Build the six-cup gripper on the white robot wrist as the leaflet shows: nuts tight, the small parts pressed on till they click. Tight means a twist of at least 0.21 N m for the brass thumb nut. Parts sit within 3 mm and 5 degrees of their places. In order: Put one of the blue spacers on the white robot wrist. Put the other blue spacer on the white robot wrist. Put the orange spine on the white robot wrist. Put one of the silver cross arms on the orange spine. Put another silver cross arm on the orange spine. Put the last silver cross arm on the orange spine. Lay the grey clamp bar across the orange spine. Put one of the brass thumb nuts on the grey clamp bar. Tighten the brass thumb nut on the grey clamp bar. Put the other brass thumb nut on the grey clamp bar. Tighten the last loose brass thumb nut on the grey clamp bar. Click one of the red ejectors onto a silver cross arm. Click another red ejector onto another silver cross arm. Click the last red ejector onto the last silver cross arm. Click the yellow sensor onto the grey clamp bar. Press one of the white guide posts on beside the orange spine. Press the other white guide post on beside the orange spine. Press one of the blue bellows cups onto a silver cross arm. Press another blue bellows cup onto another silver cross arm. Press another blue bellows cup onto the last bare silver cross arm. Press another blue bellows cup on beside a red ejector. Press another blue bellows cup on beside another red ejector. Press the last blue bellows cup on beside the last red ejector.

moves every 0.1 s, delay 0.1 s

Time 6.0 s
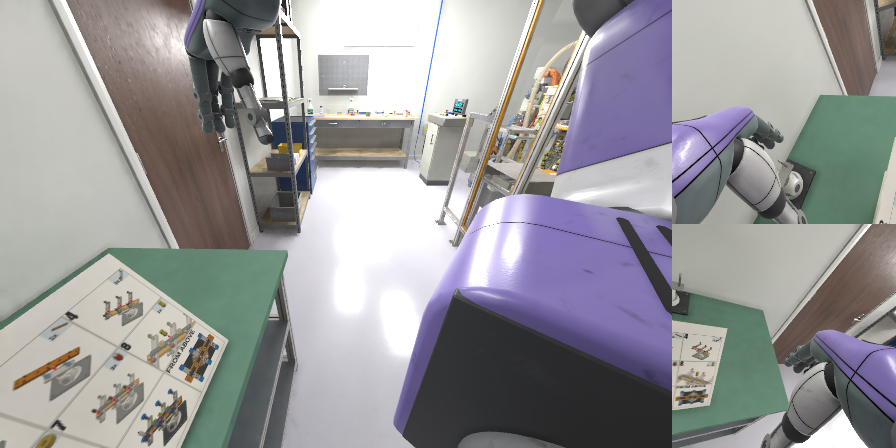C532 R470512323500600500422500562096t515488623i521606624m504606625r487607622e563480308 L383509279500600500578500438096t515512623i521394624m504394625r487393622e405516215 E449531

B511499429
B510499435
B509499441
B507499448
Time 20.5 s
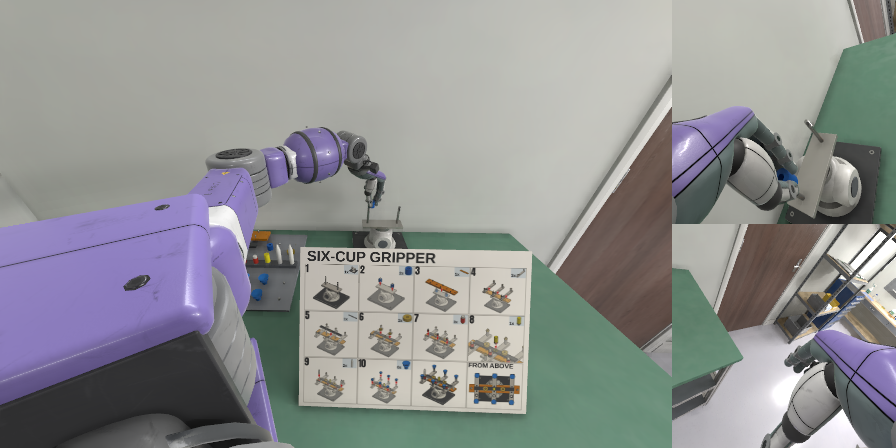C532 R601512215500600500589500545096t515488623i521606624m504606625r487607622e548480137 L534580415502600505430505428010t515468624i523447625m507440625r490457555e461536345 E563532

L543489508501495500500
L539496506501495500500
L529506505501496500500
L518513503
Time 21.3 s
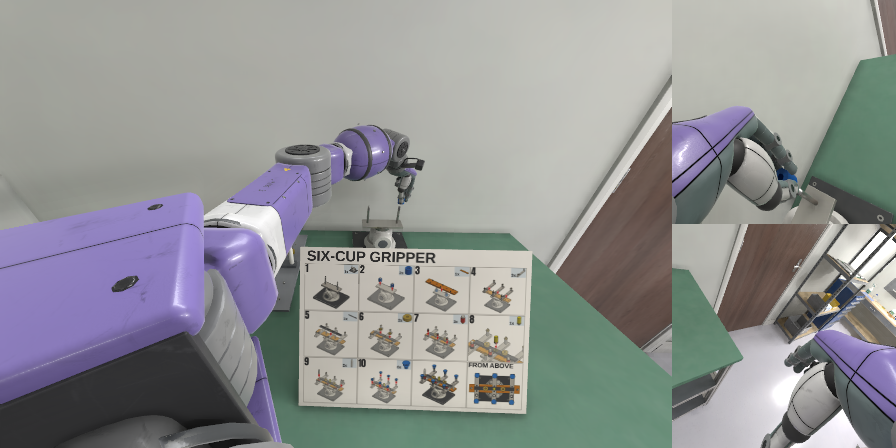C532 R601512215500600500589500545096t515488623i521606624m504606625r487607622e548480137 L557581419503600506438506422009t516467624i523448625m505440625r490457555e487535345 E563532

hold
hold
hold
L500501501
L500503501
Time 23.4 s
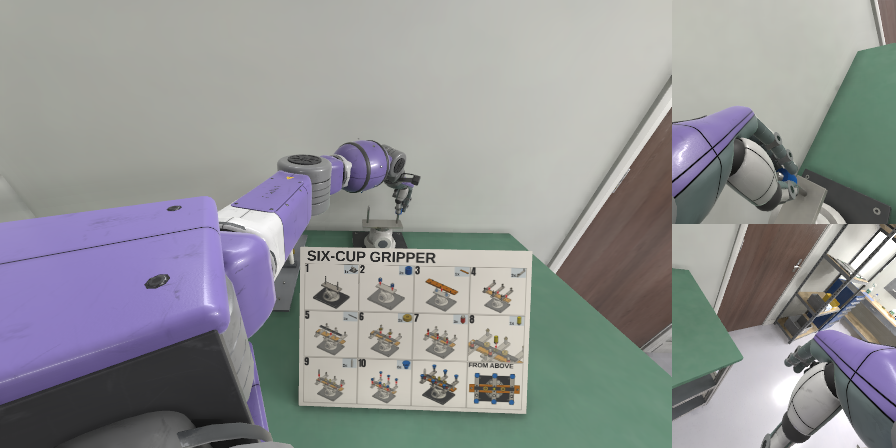C532 R601512215500600500589500545096t515488623i521606624m504606625r487607622e548480137 L556591419503600506438506422010t514468624i523448624m505439625r490457555e487539345 E563532

L501517500
L501516501
L500515501
L500511500
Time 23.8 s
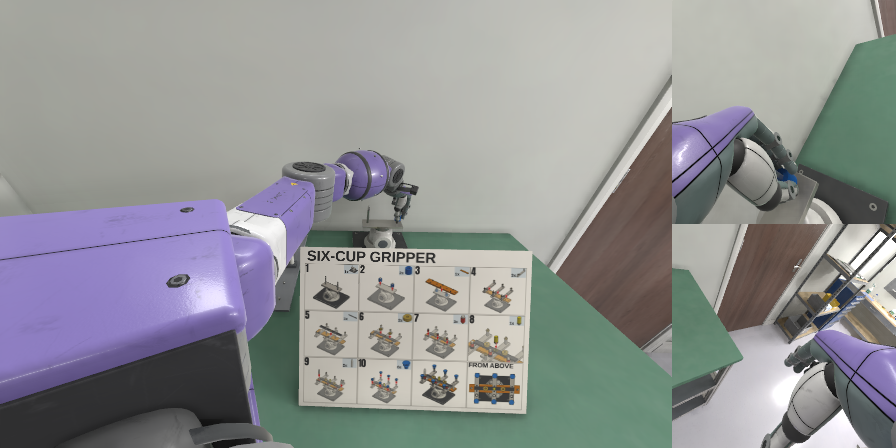C532 R601512215500600500589500545096t515488623i521606624m504606625r487607622e548480137 L556598419503600506438506422010t514468624i523448624m505439625r490457555e488542345 E563532

L500506500
L500502500
Lt499486496m500512494
Lt500484495i499503499m500513494
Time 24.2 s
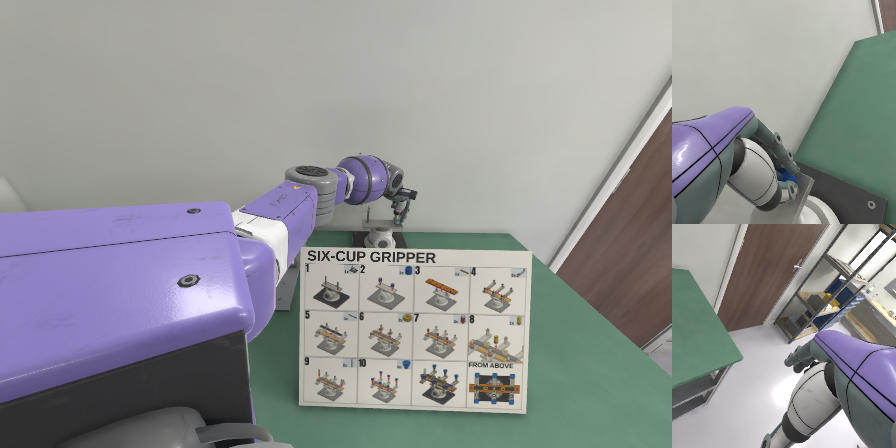C532 R601512215500600500589500545096t515488623i521606624m504606625r487607622e548480137 L557600419503600506438507422010t514468624i523448624m505439625r490457555e489543344 E563532

Lt500487496m500511495
Lt500496499i500501500m500504499
Lt500501500i500499500m500499500
Lt500501500i500498500m500499500
Lt500502500i500497500m500498500
Lt500502500i500497500m500498500
Lt500506500i500492500m500494500r500501502
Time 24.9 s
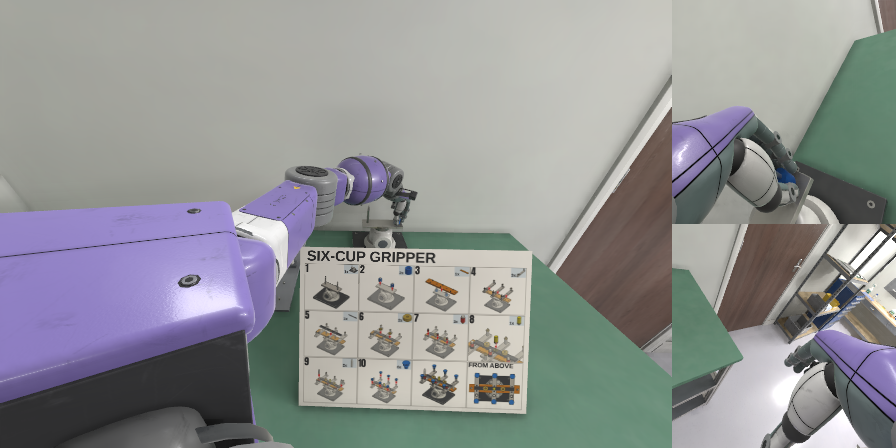C532 R601512215500600500589500545096t515488623i521606624m504606625r487607622e548480137 L557601419503600506438506422015t514471624i523445624m506437625r490457555e489544344 E563532

Lt500509500i500484501m500491500r500501505
Lt501506500m500493500r500501505
Lr500501505
Li500497500m501499500r500501505
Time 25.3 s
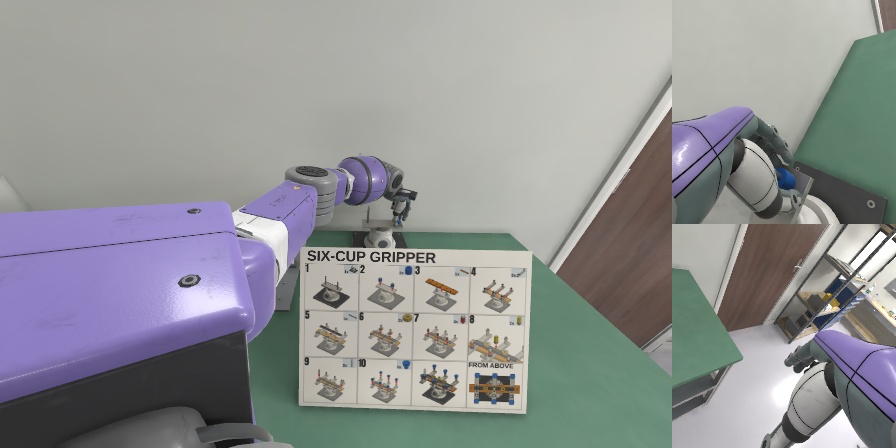C532 R601512215500600500589500545096t515488623i521606624m504606625r487607622e548480137 L556601419503600506438506422034t515478624i523430625m506428625r490458560e489544344 E563532

Lt500500501r500501504
L500498500r500501503
L500488500e499491502
L501476500
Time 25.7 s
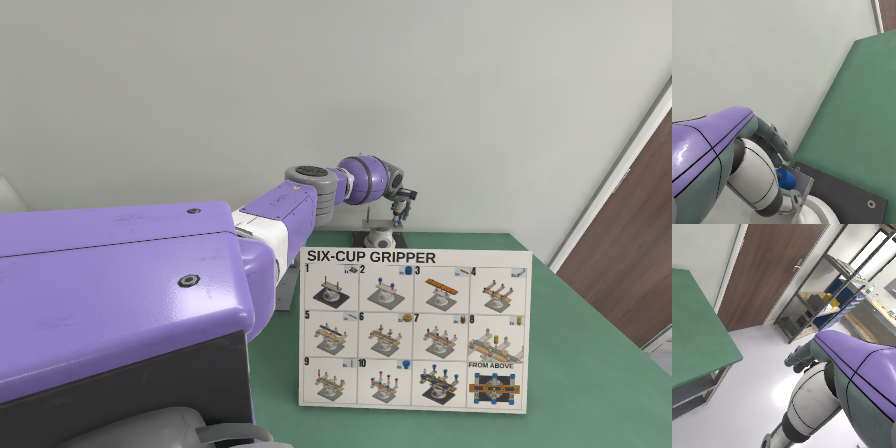C532 R601512215500600500589500545096t515488623i521606624m504606625r487607622e548480137 L556600419503600506438506422035t515478625i523429625m507428625r490460565e489543344 E563532

L500467499
L498463498
L490467495
L482474492
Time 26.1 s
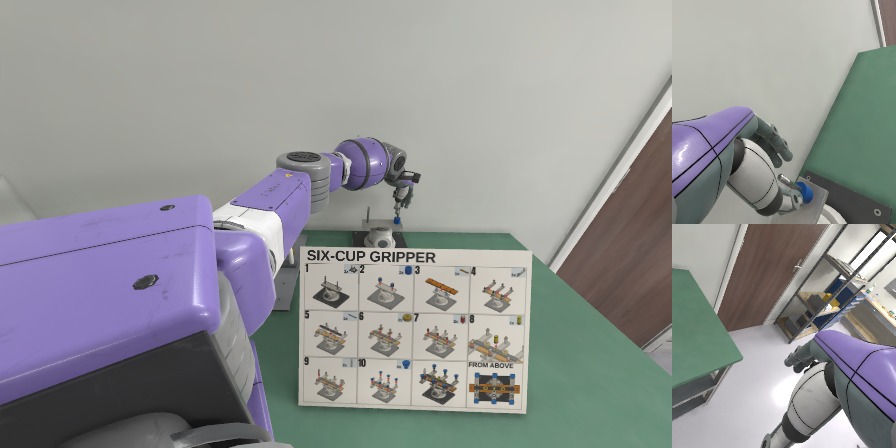C532 R601511215500600500589500545096t515488623i521606624m504606625r487607622e548480137 L556586419503600506438507422035t515478625i523429625m507428625r490460566e486537345 E563532

L472489489499499501500
L466501486
L460509483
L454512480
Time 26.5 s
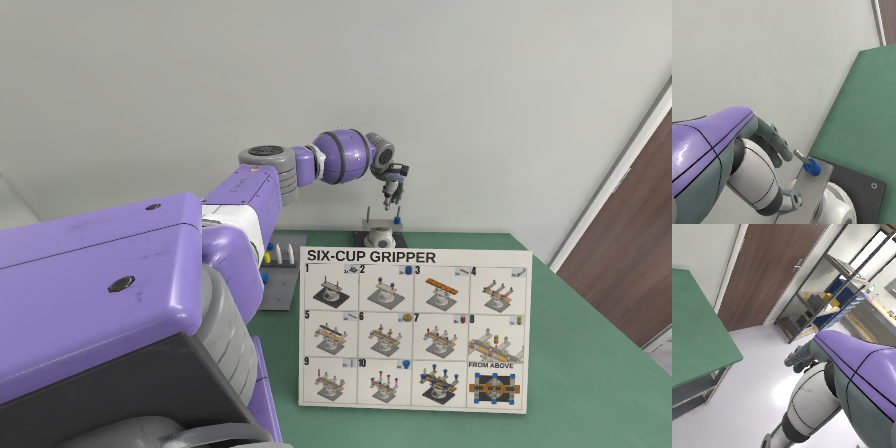C532 R601511215500600500589500545096t515488623i521606624m504606625r487607622e548480137 L544583414502600506439506421035t515478625i523428625m507428625r490460566e471535346 E563532

L452513478499500500500
L451513478
L450514480498499500500
L451514485
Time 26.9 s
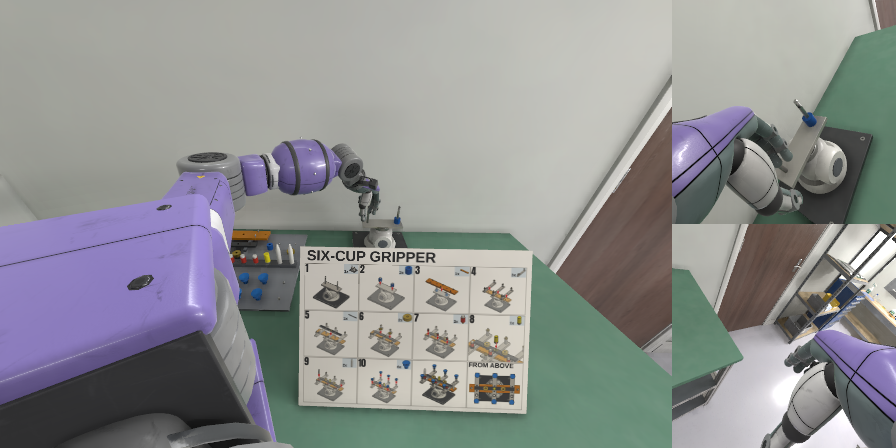C532 R601511215500600500589500545096t515488623i521606624m504606625r487607622e548480137 L524588405502600506439506421035t515478625i523428625m507428625r490460566e448537342 E563532

Re501500500 L449516492e462504480
L448517498
L448516504499499500500
L448516508
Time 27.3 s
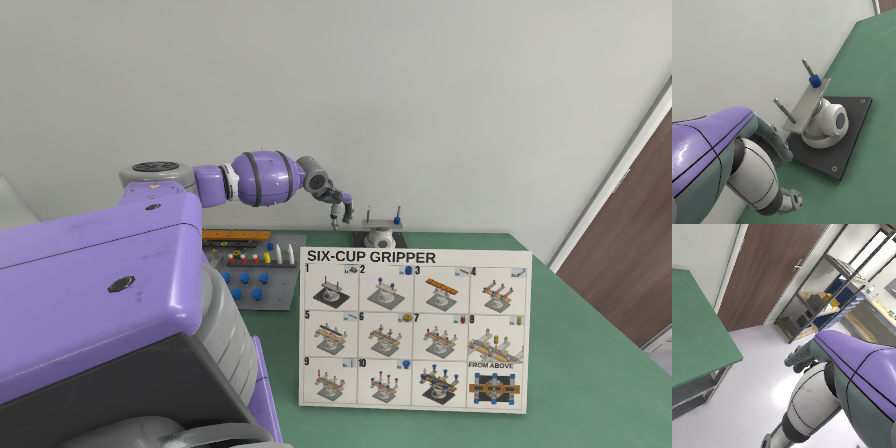C532 R601512215500600500589500545096t515488623i521606624m504606625r487607622e548480137 L502595402502600505440505420035t515478625i523428625m507428625r490460566e431538333 E563532

L448515510499499501500
L447516510e483504486
L447516510499499500500e486506488
L449515510e488508489
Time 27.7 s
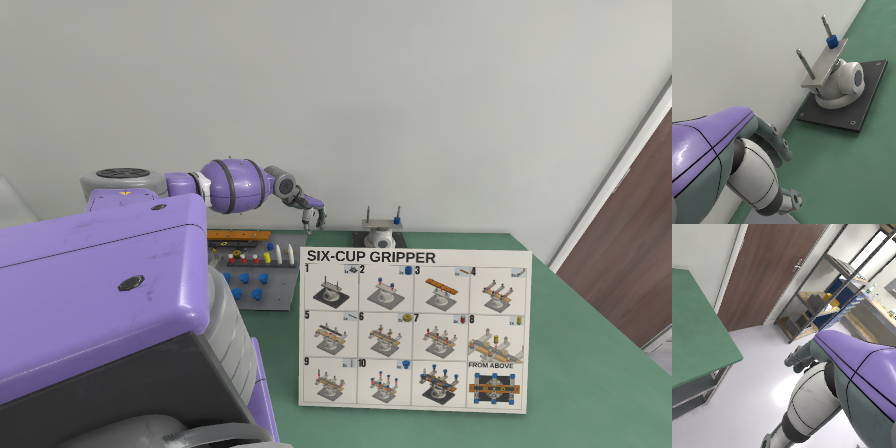C532 R601512215500600500589500545096t515488623i521606624m504606625r487607622e548480137 L481601406501600504441504420035t515478625i523428625m507428625r490460566e423539327 E563532

L448516510
L450517508
L451516508499499501500
L455513508
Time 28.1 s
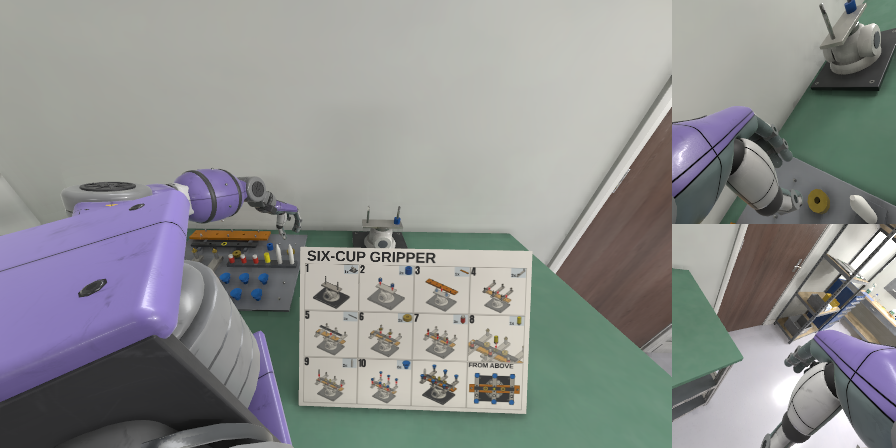C532 R601512215500600500589500545096t515488623i521606624m504606625r487607622e548480137 L459608409502600503441503419035t515478625i523428625m507428625r490460566e419542323 E563532

L461511507
L468510506
L475508505
L483505503
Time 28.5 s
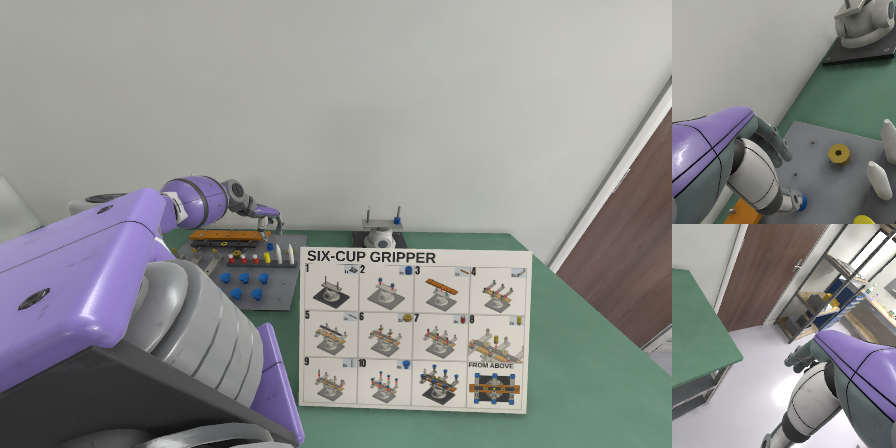C532 R601512215500600500589500545096t515488623i521606624m504606625r487607622e548480137 L444612412501600502442503419035t515478625i523428625m507428625r490460566e419547322 E563532

L491503501
hold
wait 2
L500505501500499500500
L500511502
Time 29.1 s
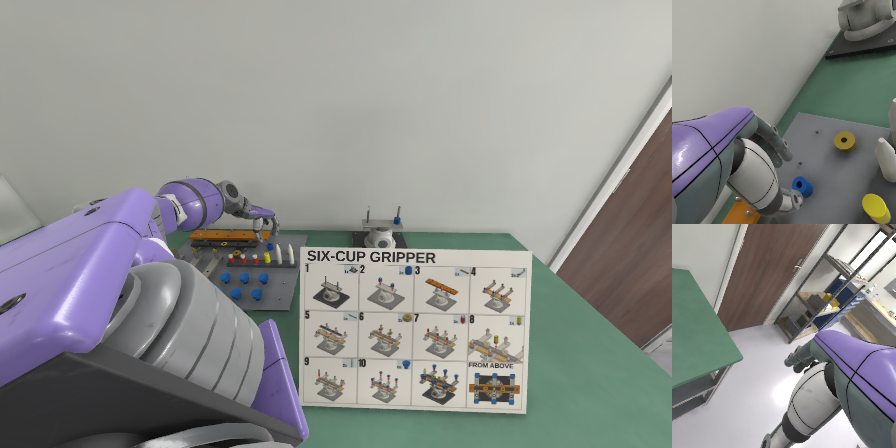C532 R601512215500600500589500545096t515488623i521606624m504606625r487607622e548480137 L441613413501600502442503419035t515478625i523428625m507428625r490460566e419548322 E563532

L500515502
L501516501
L501514501
L501512500
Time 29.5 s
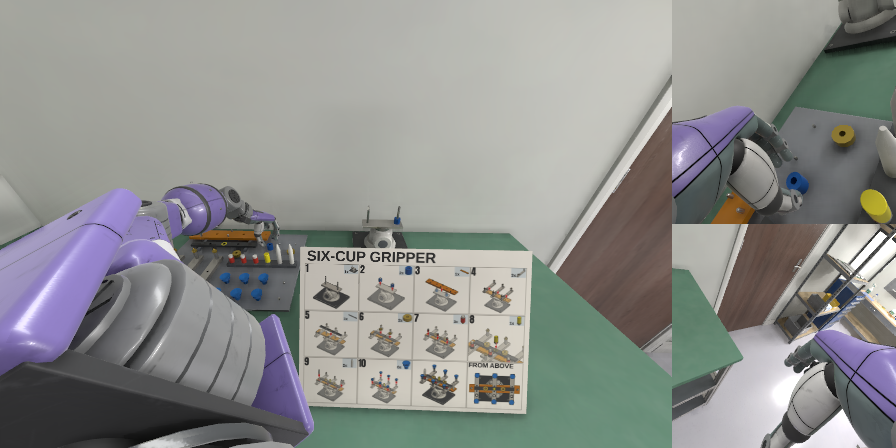C532 R601512215500600500589500545096t515488623i521606624m504606625r487607622e548480137 L441619413501600502442502418035t515478625i523428625m507428625r490460566e421551324 E563532

L501509500
L500508500
L500505500
hold
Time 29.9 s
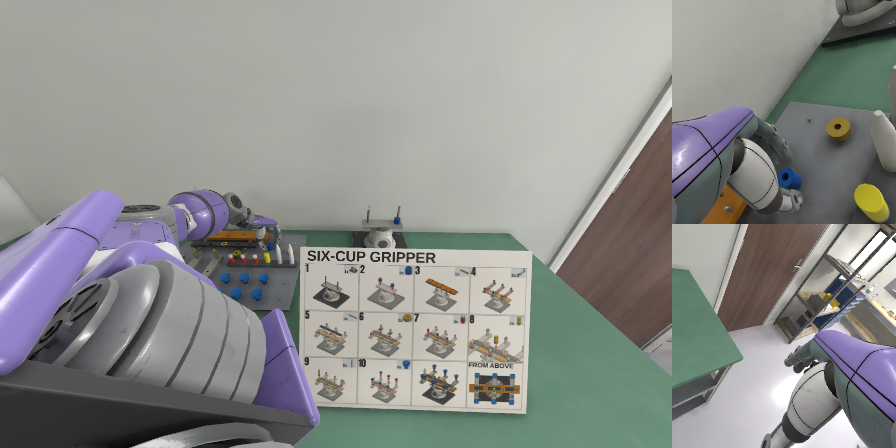C532 R601512215500600500589500545096t515488623i521606624m504606625r487607622e548480137 L441623413501600502442503418035t515478625i523428625m507428625r490460566e423553324 E563532

hold
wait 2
Lt500496500i500503500m500503500
Lt500494500i500505500m500505500
Lt500494500m500505500
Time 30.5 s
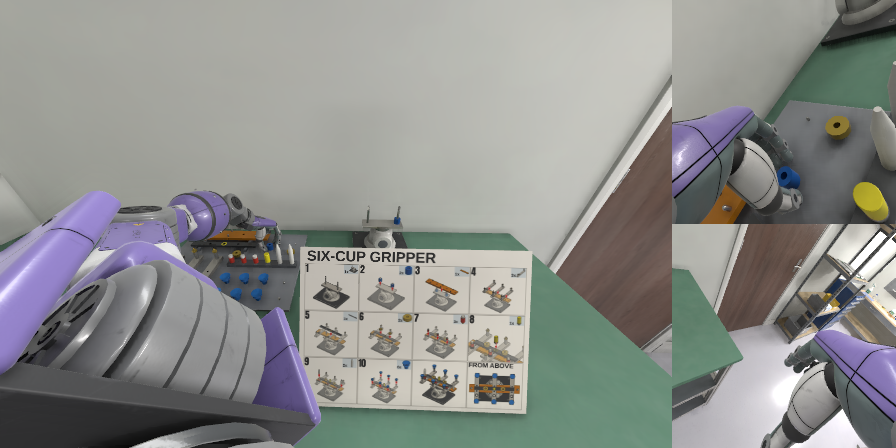C532 R601512215500600500589500545096t515488623i521606624m504606625r487607622e548480137 L441624413501600502442503418031t515476625i523430625m507429625r490460566e423553324 E563532

L500501500t500494500i500505500m500505500
Lt500495500i500505500m500505500
Lt500495500i500505500m500505500
Lt500495500i500505500m500505500
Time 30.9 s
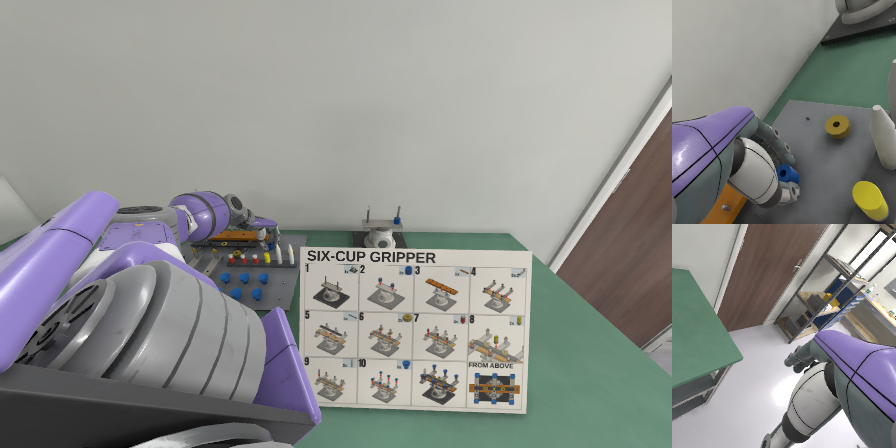C532 R601512215500600500589500545096t515488623i521606624m504606625r487607622e548480137 L441624413501600502442503418018t515469625i523437625m507436625r490460566e423553325 E563532

Lt500500499i500505500m499500500
Lt500493498i500502499m500503499
L500500500t501485495i499505498m500506497r500500498
L500499500t502482495i499505498m500508497r500500497
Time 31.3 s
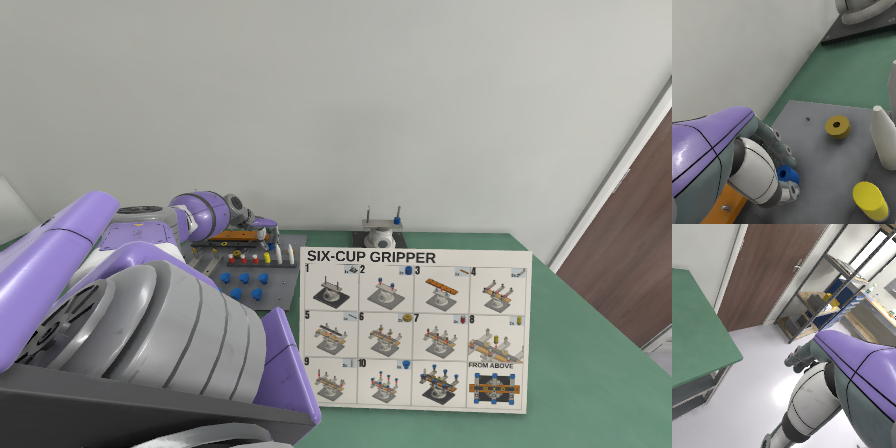C532 R601512215500600500589500545096t515488623i521606624m504606625r487607622e548480137 L441624413501600502442503418015t515468624i524439626m506437626r490460566e423553325 E563532

L501494500t501485495i499506498r500500497
L501489500i499507498r500500497
L501484501r500500497
L500482501r500500497
